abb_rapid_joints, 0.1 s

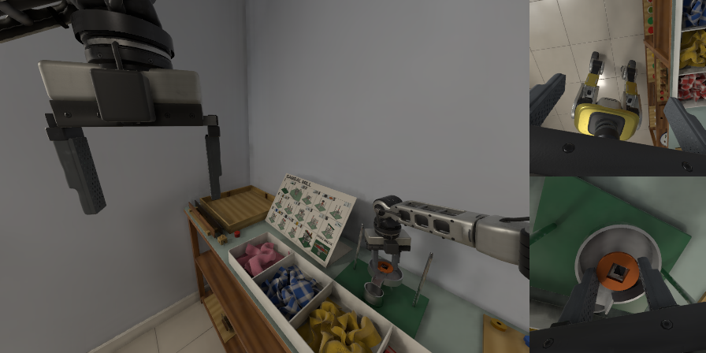R joints 85 66 -98 64 -94 81 30, 458 -540 945, -6 -13 -99, -51 -85 14, 44. L joints 123 16 -73 86 -57 115 -97, 340 32 1315, 0 0 -100, 0 -100 0, 110. Torso joints 475. Base. Camera 129 -27 1393, 91 -28 -30, -29 -96 0
T_ROB_R: MoveAbsJ [84.7,65.6,-98.1,64.1,-93.8,80.7,30.4], vmax, fine, tool0;
T_ROB_R: g_MoveTo 44.3;
T_ROB_L: MoveAbsJ [123.3,15.8,-73.4,86.0,-56.6,114.7,-97.4], vmax, fine, tool0;
T_ROB_L: g_MoveTo 110.0;
Set_torso [475.0];
Set_base [0.0,0.0,0.0];

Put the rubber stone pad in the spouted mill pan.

T_ROB_R: MoveAbsJ [84.5,65.9,-98.1,63.8,-93.7,80.5,29.9], vmax, fine, tool0;
T_ROB_R: g_MoveTo 34.5;
T_ROB_L: MoveAbsJ [123.3,15.7,-73.4,85.9,-56.6,114.7,-97.4], vmax, fine, tool0;
